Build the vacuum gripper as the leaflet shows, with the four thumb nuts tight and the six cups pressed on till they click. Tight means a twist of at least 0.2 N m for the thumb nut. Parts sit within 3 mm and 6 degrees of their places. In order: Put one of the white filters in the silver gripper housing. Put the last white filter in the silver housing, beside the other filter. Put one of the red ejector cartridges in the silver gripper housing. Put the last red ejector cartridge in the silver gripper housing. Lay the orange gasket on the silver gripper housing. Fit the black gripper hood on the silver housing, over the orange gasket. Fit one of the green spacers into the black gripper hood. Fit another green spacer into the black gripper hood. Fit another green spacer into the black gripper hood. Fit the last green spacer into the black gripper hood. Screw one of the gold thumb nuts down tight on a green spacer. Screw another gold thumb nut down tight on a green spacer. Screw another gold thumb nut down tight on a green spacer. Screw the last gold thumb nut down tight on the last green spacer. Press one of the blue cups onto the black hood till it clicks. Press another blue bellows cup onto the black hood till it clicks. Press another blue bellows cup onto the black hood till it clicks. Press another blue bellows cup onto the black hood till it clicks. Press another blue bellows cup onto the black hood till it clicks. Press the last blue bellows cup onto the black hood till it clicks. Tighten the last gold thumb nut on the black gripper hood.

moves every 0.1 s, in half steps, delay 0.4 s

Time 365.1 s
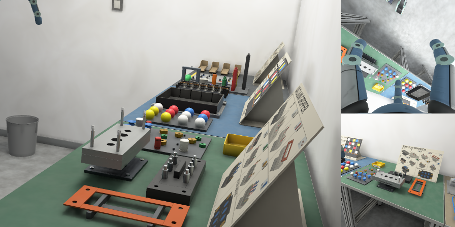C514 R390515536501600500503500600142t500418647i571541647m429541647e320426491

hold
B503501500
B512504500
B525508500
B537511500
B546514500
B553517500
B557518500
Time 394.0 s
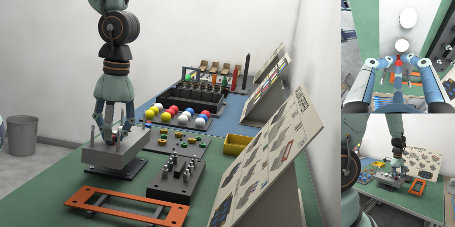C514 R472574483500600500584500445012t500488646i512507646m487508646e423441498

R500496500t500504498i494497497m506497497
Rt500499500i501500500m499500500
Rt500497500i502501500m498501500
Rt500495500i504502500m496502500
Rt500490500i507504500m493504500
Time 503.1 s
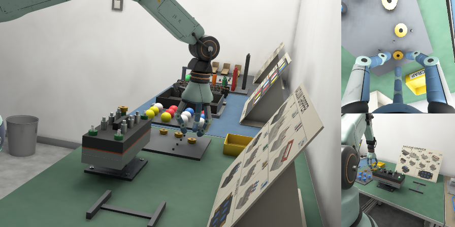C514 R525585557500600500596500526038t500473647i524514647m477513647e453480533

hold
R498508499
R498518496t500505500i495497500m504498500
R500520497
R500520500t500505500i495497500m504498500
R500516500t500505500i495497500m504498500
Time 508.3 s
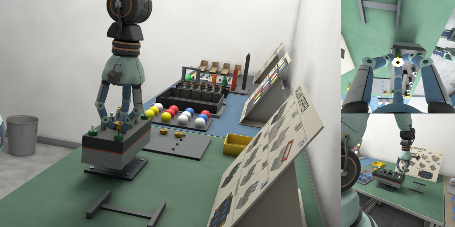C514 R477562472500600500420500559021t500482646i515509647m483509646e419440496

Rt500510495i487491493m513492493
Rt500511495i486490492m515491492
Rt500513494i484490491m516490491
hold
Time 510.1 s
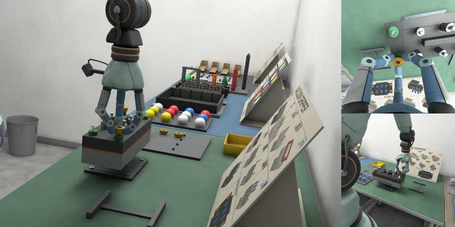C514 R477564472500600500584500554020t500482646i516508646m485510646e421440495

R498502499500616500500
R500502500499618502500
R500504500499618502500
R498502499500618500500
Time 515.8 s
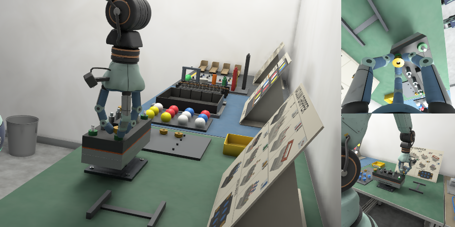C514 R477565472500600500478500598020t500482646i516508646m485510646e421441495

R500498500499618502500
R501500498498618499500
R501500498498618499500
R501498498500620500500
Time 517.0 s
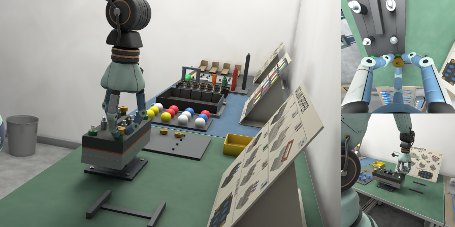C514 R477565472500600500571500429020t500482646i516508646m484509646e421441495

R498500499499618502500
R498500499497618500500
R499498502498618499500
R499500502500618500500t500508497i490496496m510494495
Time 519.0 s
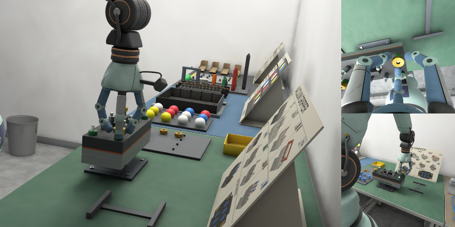C514 R477565472500600500426500433034t500475647i522513647m478513646e421441495

R500500500500382500500
R500500500500384500500
R500500500500382500500
R500500500502382501500
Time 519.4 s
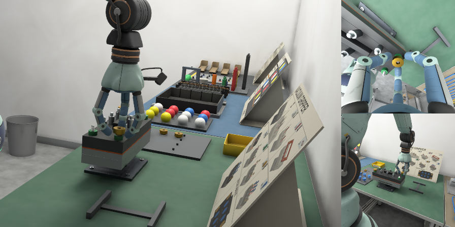C514 R477565472500600500506500400034t500475647i522513647m478513646e421441495

R500500500502382501500
R500500500501382498500
R500500500501382498500
R500500500500382500500
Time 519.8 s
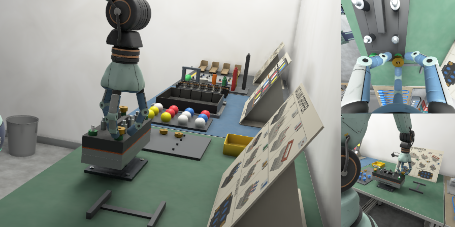C514 R477565472500600499575499434034t500475647i522513647m478513646e421441495

R500500500500382500500
R499502502500384500500
R500500500500382500500
R500500500500380500500
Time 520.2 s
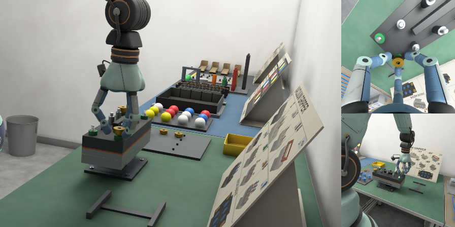C514 R477565472500600500599500517034t500475647i522513647m478513646e421441495

R500500500500380500500
R500500500500382500500
R500500500500384500500t500505500i496497500m504498500
R500500500500382500500
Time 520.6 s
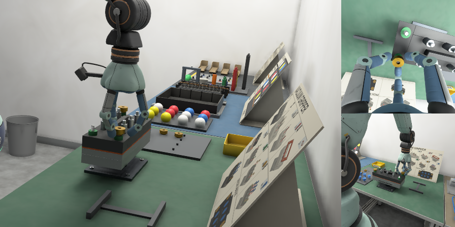C514 R477565472500600500538500592034t500475647i521512647m478513646e421441495

R500500500501410498500t500505500i495497500m504498500
R500500500501458498500t500505500i495498500m504497500
R500500500500490500500t500505500i495498500m504498500
Rt500501499i498499499m501499499
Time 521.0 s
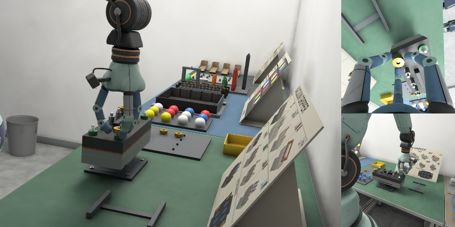C514 R477565472500600500461500592034t500475647i521512647m478513646e421441495

Rt500506497i492494495m508496496
R500500500500526500500t500512494i485490491m515492492
R500500500500574500500t500516492i481488488m519490489
R500500500500608500500m517490490
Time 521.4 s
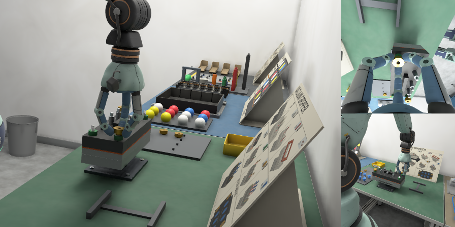C514 R478565472500600500420500560023t500481647i517510647m482510647e421441495

R500500500499618502500i480490489
R500498500499620502500t500514493
R499498502500618500500
R499500502500618500500
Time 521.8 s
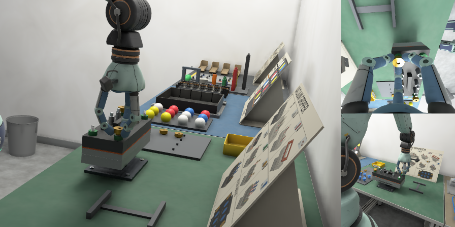C514 R478565472500600500438500578020t500482646i516509646m485510646e421441495

R500500500500618500500
R500498500500618500500
R500498500499618502500
R502500501499618502500
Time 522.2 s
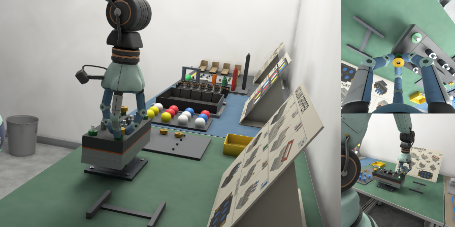C514 R477565472500600500522500597020t500482646i516509646m484509646e421441495

R502500501500618500500
R500498500500616500500
R500498500500616500500
R500500500498618499500
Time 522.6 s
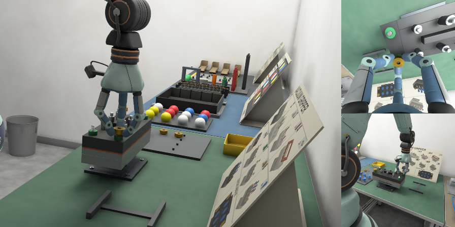C514 R477566472500600500590500543020t500482646i516509646m484509646e421441495

R500500500499618502500
R500498500499616502500
R501500498500618500500
R501500498500618500500
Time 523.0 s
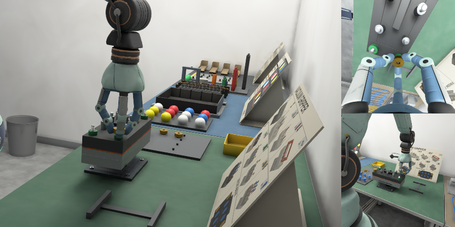C514 R477566472500600500590500457020t500482646i516509646m484509646e421441495

R500498500500618500500
R500500500497616500500
R501500498499618502500
R500498500500618500500
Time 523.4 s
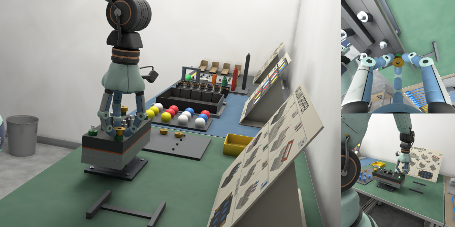C514 R477566472500600500522500402020t500482646i516509646m484509646e421441495

R500498500500618500500
R500500500499618502500t500507497i490494495m509496496
R500500500499618502500t500499500i499500500m500499500
R500500500500590500500t500498500i502501500m498501500
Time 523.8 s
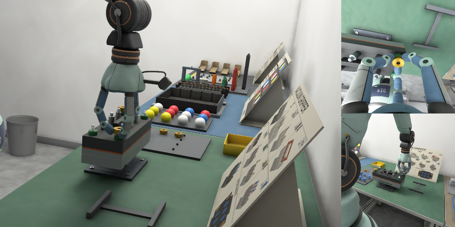C514 R477566472500600500437500422020t500482646i515509646m484509646e421441495

R498500499500544500500t500496500i503502500m496502500
Rt500496500i503502500m496502500
R500500500500502500500
Rt500498500i503502500
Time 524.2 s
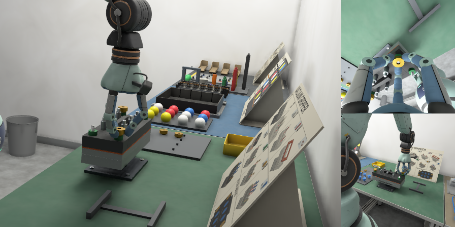C514 R478566472500600500401500489021t500482646i516509646m484509646e421441495

hold
R500500500500472500500t500499500
R500500500500424500500m499501500
R500500500500392500500
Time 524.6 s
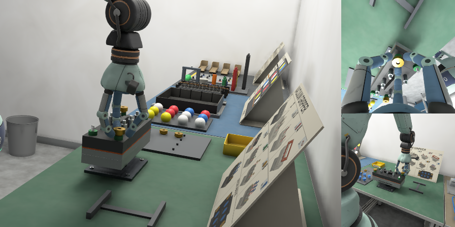C514 R477566472500600500402500520029t500477646i519511647m480511646e421441495

R500500500500384500500
R500500500500384500500
R500500500501384498500
R500500500501382498500
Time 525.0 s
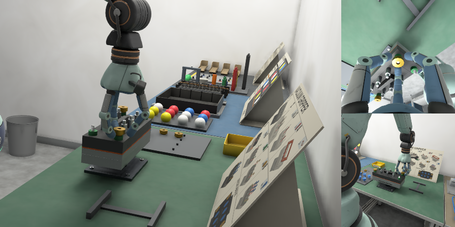C514 R477566472500600500400500503033t500476646i522512647m479512646e421441495

R500500500500380500500
R500500500500382500500
R500500500502384501500
R500500500502382501500
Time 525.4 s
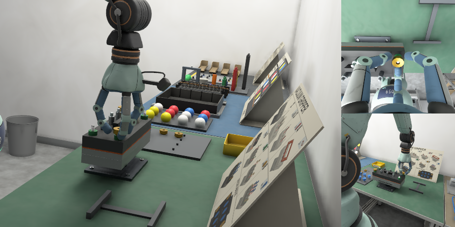C514 R477566472500600500442500419034t500475646i522512647m478513646e421441495

R500500500501384498500
R500500500501382498500
R500500500500380500500
R500500500500382500500
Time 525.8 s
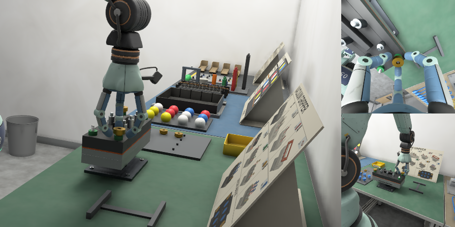C514 R477566472500600500518500402034t500475646i522512647m478513646e421441495

R500500500500382500500
R500500500500384500500
R500500500502382501500
R500500500502382501500
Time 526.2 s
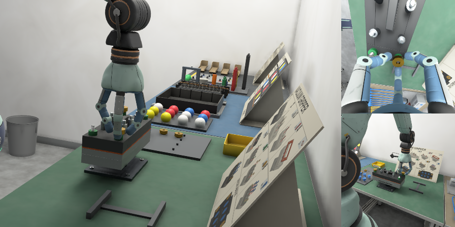C514 R477566472500600500593500462034t500475646i522512647m478513646e421441495

R499502502500382500500i504499501
R499500502500382500500
R500500500500382500500
R500500500501382498500
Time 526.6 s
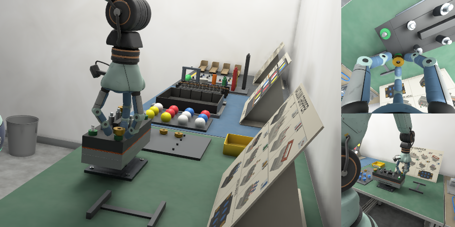C514 R478565471500600500587500549032t500475646i518513646m478513646e421441495

R500500500501384498500
R500500500500382500500t500505500i495498500m504498500
R500500500500382500500
R500500500500408500500t500505500i495498500
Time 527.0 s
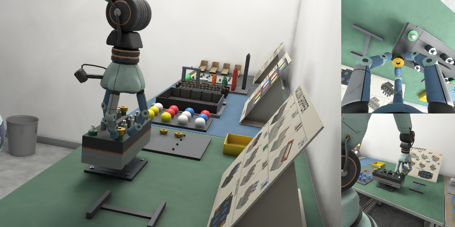C514 R477566472500600500515500599034t500475646i522512647m478513646e421441495

R500500500500456500500t500505500i495497499m504498500
Rt500505500i495497499m501500500
Rt500502499i496497498m503499499
Rt500508496i489493494m510494495
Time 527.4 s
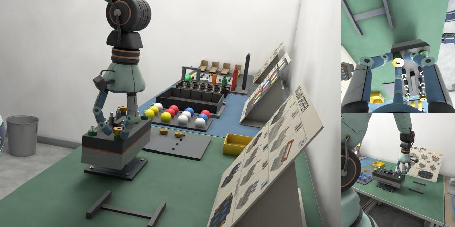C514 R477566472500600500433500574028t500479647i519511647m481511646e421441495

R500500500500528500500t500513493i483489490m517490491
R500500500500574500500t500515493i481489489m518490490
R500500500500606500500t500510495i487493493m511493494
R500498500500616500500t500511494i485492492m512491493
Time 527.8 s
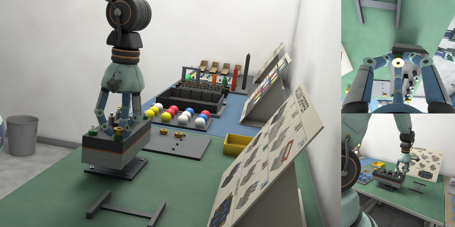C514 R477566472500600500420500559023t500482647i517510647m482510647e421441495

R500498500500620500500t500513494i484490491m514490492
R500500500499616502500t500514493i482489489m516489490
R500500500499618502500
R500498500500618500500
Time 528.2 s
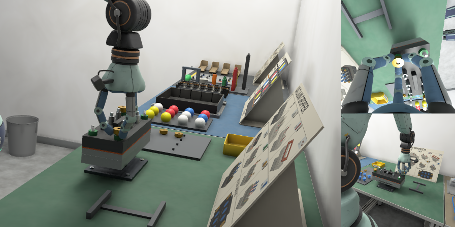C514 R477566472500600500456500590020t500482646i515509646m484510646e421441495

R500498500500618500500m515489491
R500498500499618502500
R500498500499618502500
R500500500500618500500
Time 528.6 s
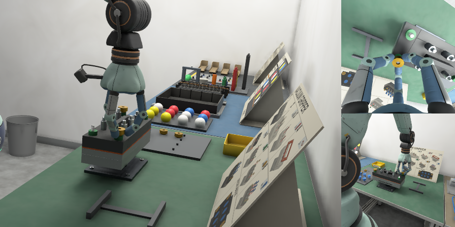C514 R477566472500600500543500590020t500482646i515509646m484510645e421441495

R500498500500618500500
R500498500500618500500
R500500500499618502500
R498498499499616502500
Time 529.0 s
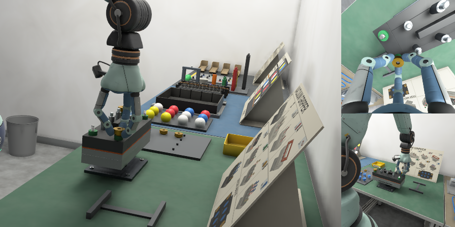C514 R477566472500600500598500522020t500482646i515509646m484510645e421441495

R500498500498618499500
R500500500498618499500
R500498500500618500500i483490490m515488491
R500498500500616500500
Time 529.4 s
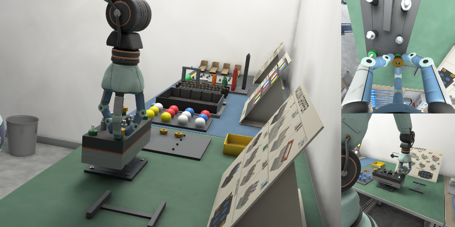C514 R478566472500600500578500437020t500482646i515509646m484509645e422441495

R500500500499618502500
R500498500499618502500
R500498500500620500500
R500500500500618500500
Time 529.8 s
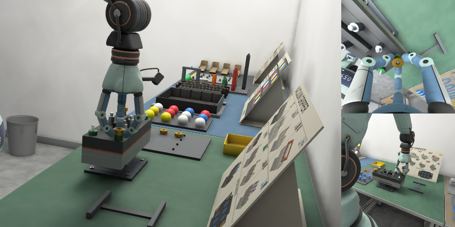C514 R478566472500600500500500400020t500482646i515509646m484509646e421441495

R500498500499618502500t500507497i491494496m508494496
R500498500499618502500t500499500i499500500m500499500
R500500500498590499500t500498500i502502500m498501500
R500500500498542499500t500496500i502503500m496501500
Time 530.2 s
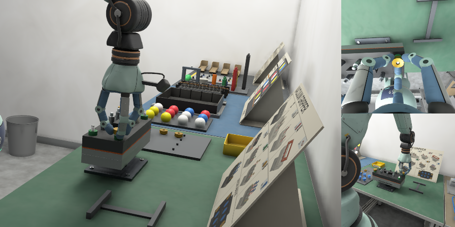C514 R477566472500600500421500438020t500482646i515509646m484509646e422441495

Rt500497500i503503500m496501500
Ri502502500
Rt500498500i503502500
R500500500502478501500t500498500i502501500
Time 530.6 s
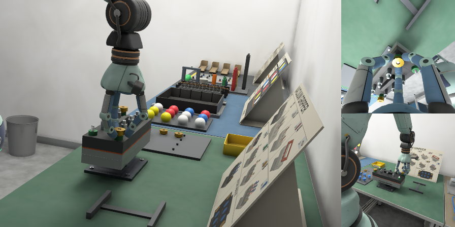C514 R477566472500600500401500515024t500480646i517509647m483511646e421441495

R500500500502436501500
R500500500500408500500i501500500
R500500500500400500500
R500500500501400498500
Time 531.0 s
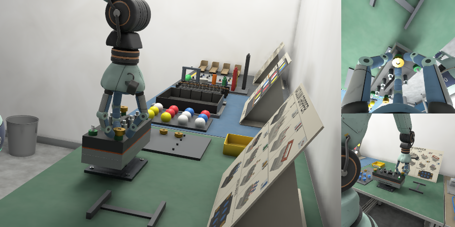C514 R477566472500600500402500519031t500477646i520512647m479512646e421441495

R500500500501398498500
R500500500500398500500
R500500500500398500500
R500500500501398498500t500505500i496498500m504498500
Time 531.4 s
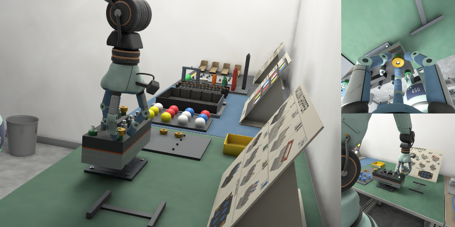C514 R477566472500600500405500469033t500475646i521512647m479512646e422441495

R500500500501398498500
R500500500500422500500t500505500i496497500m504498500
R500500500500464500500t500505500i496497500m504498500
Rt500505500i496497500m504498500
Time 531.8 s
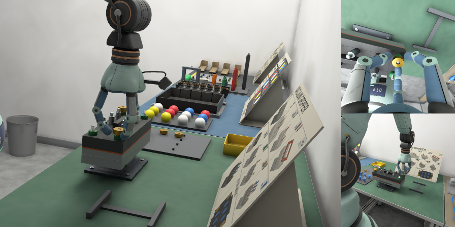C514 R477566472500600500453500412033t500475646i521512647m479512646e421441495

Rt500504498i495497497m505497497
Rt500512494i484491491m516491491
R500500500500508500500t500520488i475485482m525485483
R500500500500522500500t500523487i473484480m527484481
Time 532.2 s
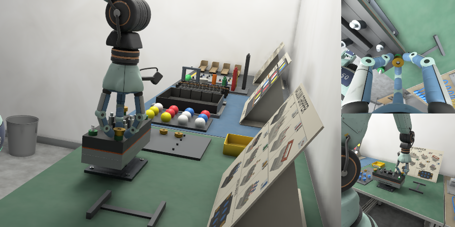C514 R477566472500600500515500401024t500480647i518510647m482510647e421441495

R500500500499532502500
R500498500499536502500i473485482m525483482
R500498500500536500500m523482482
R501498498500536500500i472486481m523481482
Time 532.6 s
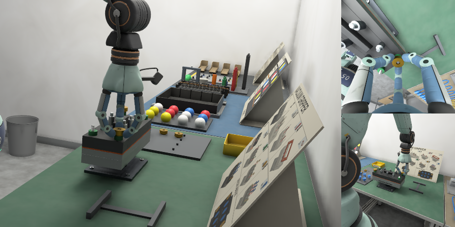C514 R477566472500600500514500401020t500482646i515509646m485510646e421441495

R501498498500536500500
R501498498500536500500
R501498498500536500500i472487481m522480482
R503498500500536500500
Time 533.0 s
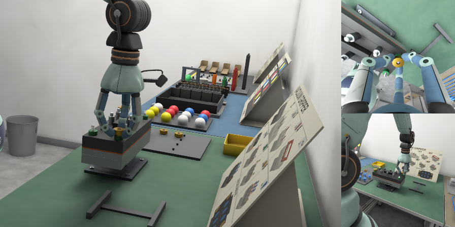C514 R477566472500600500488500401019t500483646i516508646m487511645e422441495

R501498498498536499500
R501498498498536499500i471488481m521478482
R501498498500532500500
R501498498500520500500
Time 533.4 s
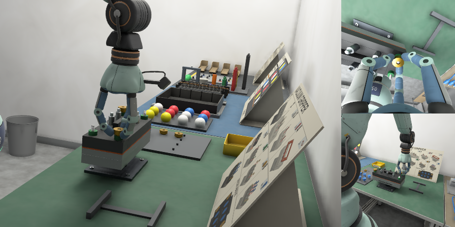C514 R477566472500600500462500407019t500483646i516507646m487511645e422441495

R501498498500514500500i470490481m520477482
R503498497500514500500
R503498497499514502500i468491481m519477483
R503498497499512502500
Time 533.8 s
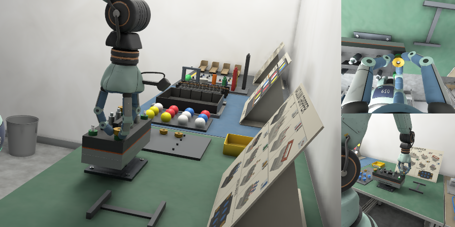C514 R477566472500600500439500421019t500483646i517506646m487511645e421441495

R503498497498512499500i468492481m521483484
R503498497498514499500
R503498497500514500500i468491480m522485484
R503498497500514500500
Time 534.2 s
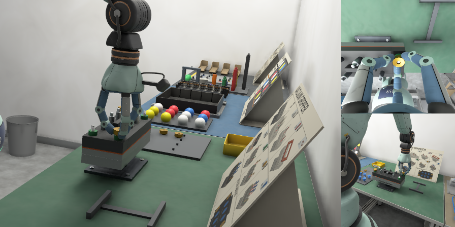C514 R477566472499600500432500427019t500483646i518506646m485506645e422441495

R501498496500514500500
R501498496500514500500
R501498496500514500500
R501498496498514499500t501521487i467492480
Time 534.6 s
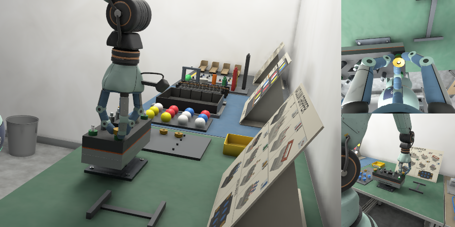C514 R477566472500600500426500433019t500483646i518507646m485506645e422441495

R501498496498514499500
R501498496500514500500
R501498496500514500500
R501498496500514500500t501521488i466494480
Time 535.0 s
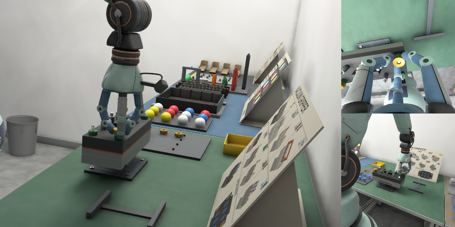C514 R477566472499600500421500439019t500483646i518506646m486507645e422441495

R500498494500514500500
R500498494500514500500
R498498496500514500500
R497498497500514500500t501521488i466496480m523481483
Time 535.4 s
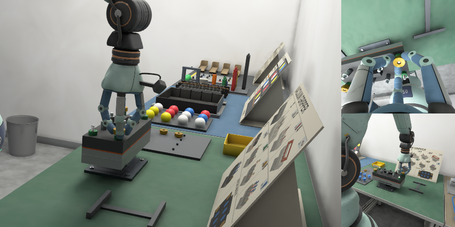C514 R477566472500600500415500448019t500483645i518506646m486508645e422441495

R497500500500512500500t501520488m524480482
R497500500500512500500t501520488i467497480m523480482
R497498500500518500500t501520489i467498480m523479482
R496498499500528500500t501520489
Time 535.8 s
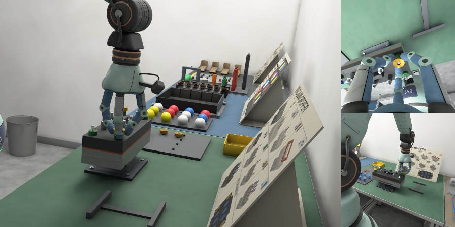C514 R478566472500600500411500455018t500484645i516505646m484510646e422441495

R496498499500530500500t501519489i466499480m522477482
R497498500500522500500t501519489i466500480
R497498500500516500500t501519489i465502480m521475482
R497498500499514502500t501519490m520474482
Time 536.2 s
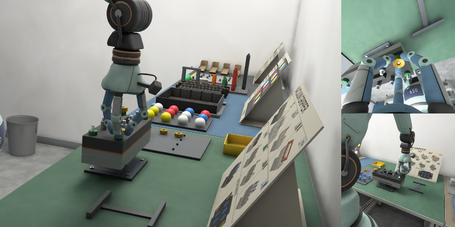C514 R478566472500600500406500467018t500484645i516505645m485511646e422441495

R496500502499514502500t501519490i465503480m520473482
R496500502500514500500t501518490m520472481
R496498502500512500500t502518490
R500500500500498500500t502518490i465504480m519471481
